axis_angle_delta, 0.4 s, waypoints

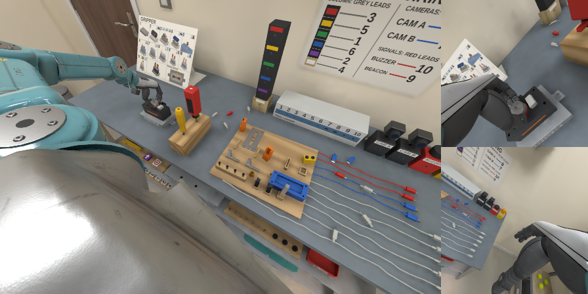R 369 -448 405, 0 0 -100, 100 0 0, 96, tips 15 -12 123, 21 106 124, 4 106 125. L 332 708 90, -2 5 -100, -97 -22 1, 28, tips 16 -24 124, 21 -67 125, 4 -68 125. Base. Head 45 52. Camera 98 53 570, 43 43 -79, 71 -71 0

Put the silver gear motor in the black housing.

right position: 0.0 0.0 0.0; thumb: 0.0 0.0 0.0
left position: 0.0 0.0 -0.6; gripper: 1.4; thumb: 0.1 -1.5 -0.4; index: -0.1 0.8 -0.2; middle: 0.1 0.5 -0.1
